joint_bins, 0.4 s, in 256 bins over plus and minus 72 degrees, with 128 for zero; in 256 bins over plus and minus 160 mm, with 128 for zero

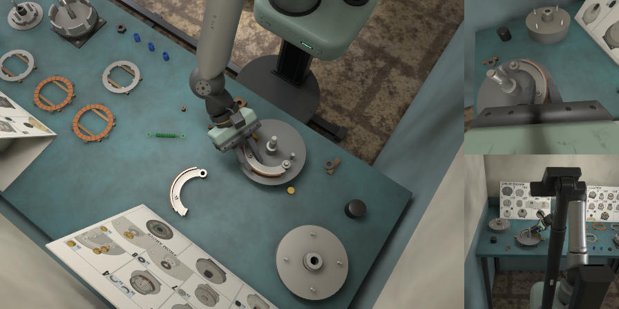R joints 1 33 7 111 -107 -42 -128, 568 204 65, 21 71 -67, 96 -29 0, 24. Torso joints 485. Camera 811 318 863, -27 -19 -94, -58 81 0

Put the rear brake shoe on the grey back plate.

128 128 128 128 129 128 127 82 128
